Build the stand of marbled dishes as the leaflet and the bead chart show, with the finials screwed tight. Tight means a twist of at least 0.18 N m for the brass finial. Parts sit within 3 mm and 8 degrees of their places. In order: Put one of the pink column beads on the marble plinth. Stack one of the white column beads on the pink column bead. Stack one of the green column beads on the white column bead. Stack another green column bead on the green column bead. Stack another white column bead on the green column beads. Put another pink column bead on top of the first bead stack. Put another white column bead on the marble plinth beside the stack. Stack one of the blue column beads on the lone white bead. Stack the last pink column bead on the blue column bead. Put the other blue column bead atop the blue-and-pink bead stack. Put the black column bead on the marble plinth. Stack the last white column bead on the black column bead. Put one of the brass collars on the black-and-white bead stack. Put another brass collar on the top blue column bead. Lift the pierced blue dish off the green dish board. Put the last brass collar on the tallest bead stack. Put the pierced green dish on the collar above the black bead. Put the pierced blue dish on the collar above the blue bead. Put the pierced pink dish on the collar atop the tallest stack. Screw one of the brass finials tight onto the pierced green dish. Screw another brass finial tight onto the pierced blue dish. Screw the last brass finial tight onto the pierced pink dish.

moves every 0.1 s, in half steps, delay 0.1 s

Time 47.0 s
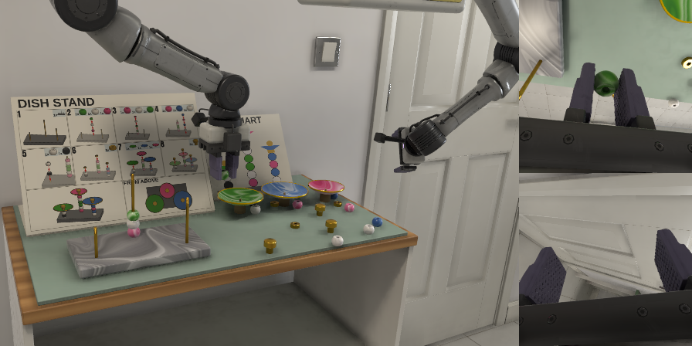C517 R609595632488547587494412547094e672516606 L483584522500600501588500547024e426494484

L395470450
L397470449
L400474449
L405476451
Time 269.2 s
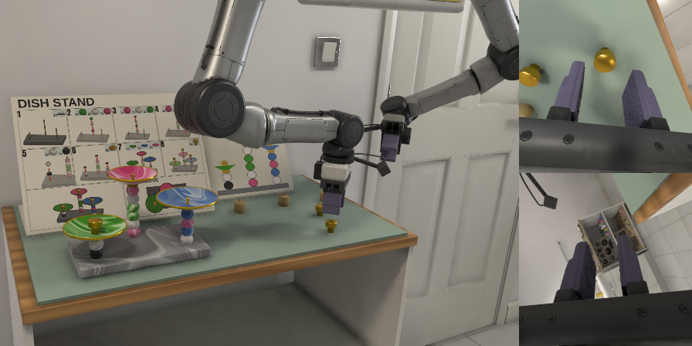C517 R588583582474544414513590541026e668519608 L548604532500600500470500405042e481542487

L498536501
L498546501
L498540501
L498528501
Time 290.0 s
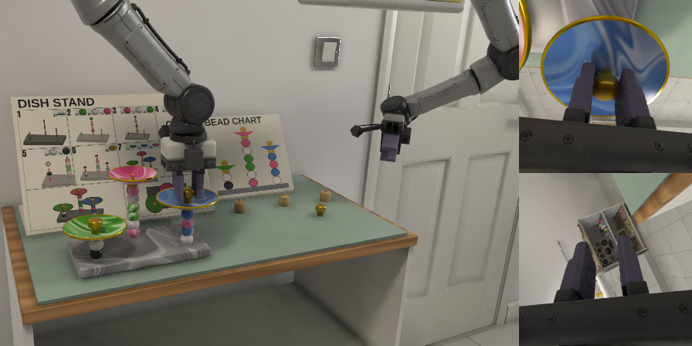C517 R588583582474544414513590542026e668519608 L470587496500600501596499529025e429477466

L500500496498614501500
L498500497498616501500
L498500497498616501500
L498500497501616502500
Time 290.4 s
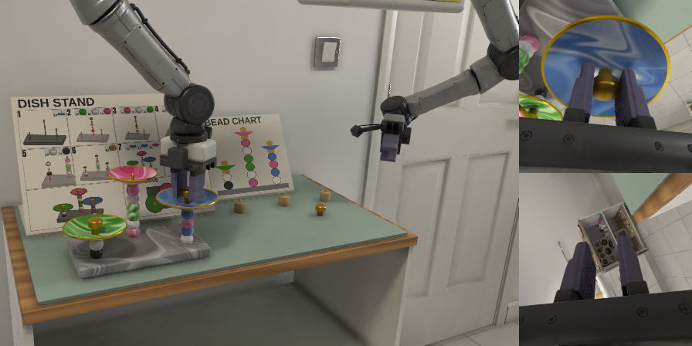C517 R588583582474544414513590542026e668519608 L471587496501600500587499450025e428477467

L498500497501616502500
L498500497499614503500
L496500498499616503500
L496500498500616500500
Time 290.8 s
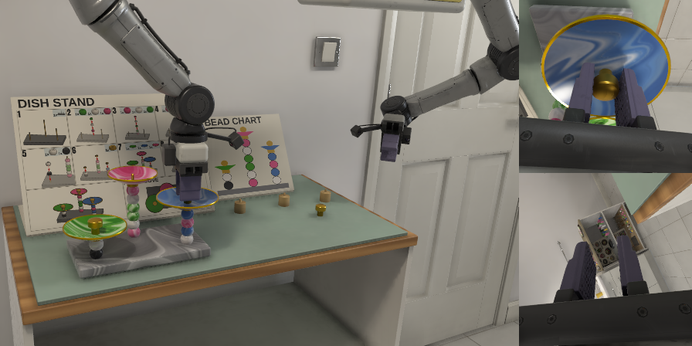C517 R588583582474544414513590542026e668519608 L471587496500600500523500403025e427477469

L496500498500616500500
L496500498500614500500
L496500498501614502500
L496500498501616502500
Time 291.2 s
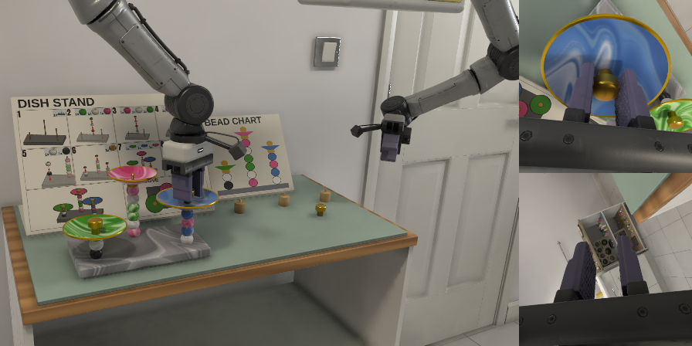C517 R588583582474544414513590542026e668519608 L471587496501600500445500417025e426477470

L496500498501616502500
L497500499500616500500
L497498499500616500500
L497498499500614500500
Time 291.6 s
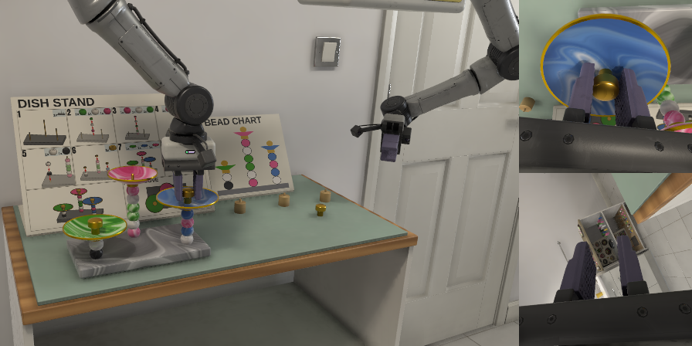C517 R588583582474544414513590542026e668519608 L471587496500600500401500484025e426477471

L497498499500608500514
L497498499500572500508
L497498499500534500500
hold
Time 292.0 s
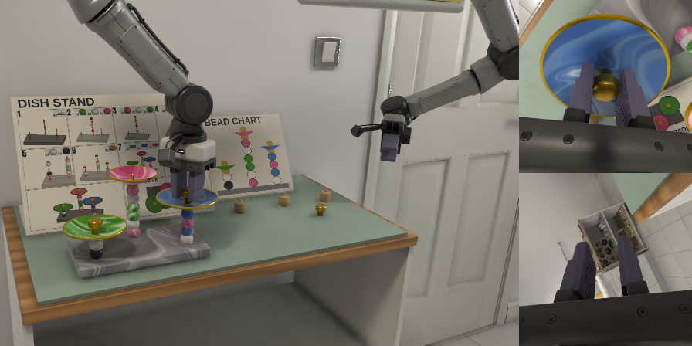C517 R588583582474544414513590542026e668519608 L471587496500600500411500545029e425477472

hold
hold
hold
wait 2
L500500500500454500500
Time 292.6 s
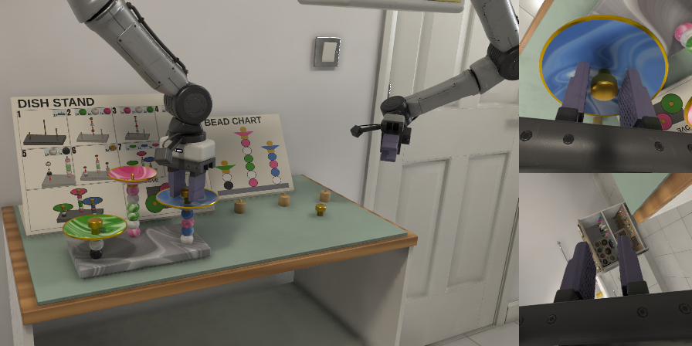C517 R588583582474544414513590541026e668519608 L471587496500600500411500546033e425477472

L500500500500410500500
L500500500500388500500
L500500500500386500500
L502500499500386500500
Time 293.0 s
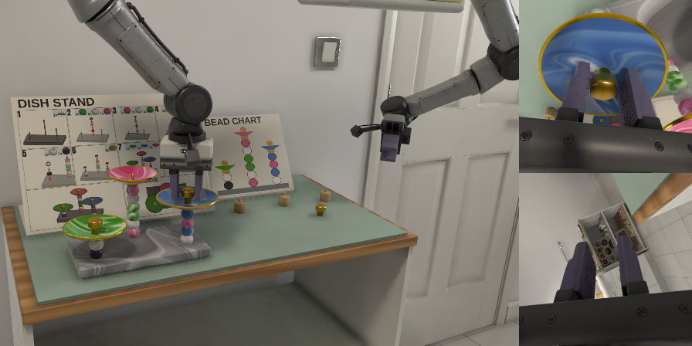C517 R588583582474544414513590541026e668519608 L471587496500600500401500487033e425477472

L502502499500386500500
L500502500498386501500
L498500501498386501500
L501498502500386500500
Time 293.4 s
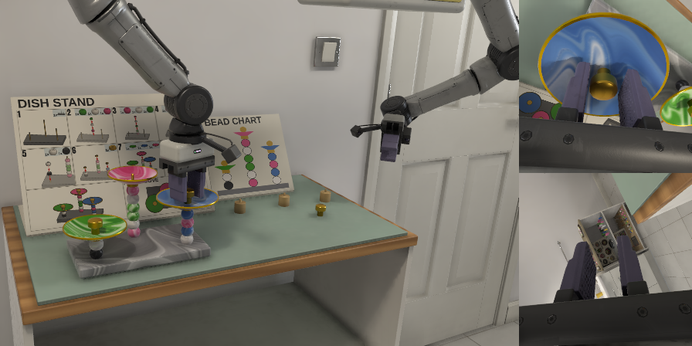C517 R588583582474544414513590541026e668519608 L470587496500600499442499418033e426477471

L500500500500388500500
L500500500500388500500
L500500500500386500500
L502498499500386500500
